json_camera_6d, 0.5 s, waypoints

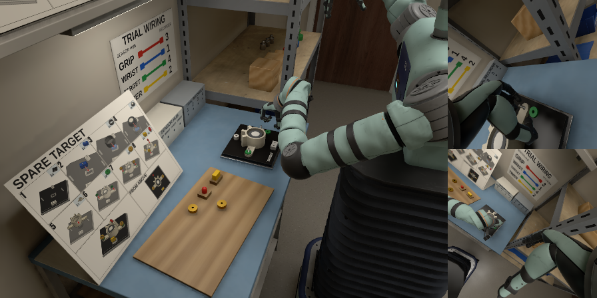R 351 -400 977, 30 85 43, -81 -1 59, 81, tips 13 -10 103, 18 89 104, 3 90 105. L 162 -83 1187, -2 80 60, 66 46 -59, 22, tips 13 -15 91, 14 -63 91, 5 -37 63. Base. Camera 712, 0 -79 -61
{"right": {"position": [0.351, -0.400, 0.977], "rotation": [-0.506, 0.525, -0.684, -0.809, -0.013, 0.588], "gripper": 0.081, "thumb": [0.013, -0.010, 0.103], "index": [0.018, 0.089, 0.104], "middle": [0.003, 0.090, 0.105]}, "left": {"position": [0.162, -0.083, 1.187], "rotation": [0.752, -0.388, 0.533, 0.659, 0.463, -0.594], "gripper": 0.022, "thumb": [0.013, -0.015, 0.091], "index": [0.014, -0.063, 0.091], "middle": [0.005, -0.037, 0.063]}, "base": [0.000, 0.000, 0.000]}

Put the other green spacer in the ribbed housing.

{"right": {"position": [0.351, -0.400, 0.977], "rotation": [-0.506, 0.526, -0.684, -0.809, -0.014, 0.588], "gripper": 0.081, "thumb": [0.013, -0.010, 0.103], "index": [0.018, 0.089, 0.104], "middle": [0.003, 0.089, 0.105]}, "left": {"position": [0.157, -0.083, 1.190], "rotation": [0.931, -0.201, 0.306, 0.365, 0.572, -0.735], "gripper": 0.016, "thumb": [0.013, -0.020, 0.089], "index": [0.014, -0.057, 0.090], "middle": [0.005, -0.037, 0.060]}, "base": [0.000, 0.000, 0.000]}
